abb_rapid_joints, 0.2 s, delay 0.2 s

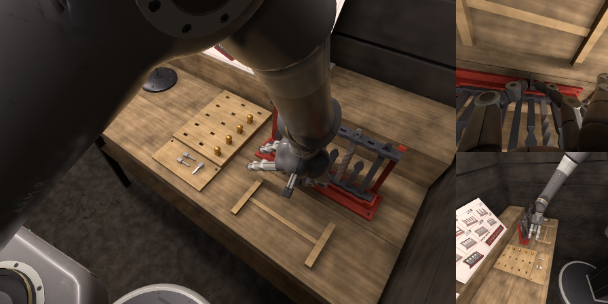R joints 43 46 18 107 -22 20 -109, 585 -245 52, 24 1 -97, 3 100 2, 13, tips 0 -21 175, 30 122 159, 0 16 177, -30 117 164. Torso joints 834. Base. Camera 170 -303 668, 52 33 -79, 47 -88 -6
MoveAbsJ [42.6,46.2,17.6,107.0,-22.2,20.0,-108.6], vmax, fine, tool0;
g_MoveTo 13.2;
Set_thumb [0.0,-20.9,175.3];
Set_index [30.3,122.2,159.2];
Set_middle [0.0,15.6,177.1];
Set_ring [-30.3,116.6,163.9];
Set_torso [834.1];
Set_base [0.0,0.0,0.0];

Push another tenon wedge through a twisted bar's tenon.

MoveAbsJ [41.8,46.7,17.0,106.3,-22.2,20.5,-108.0], vmax, fine, tool0;
g_MoveTo 16.9;
Set_thumb [0.0,-21.3,176.1];
Set_index [30.3,124.6,157.0];
Set_middle [0.0,19.3,178.2];
Set_ring [-30.3,126.3,155.4];
Set_base [0.1,0.0,0.0];
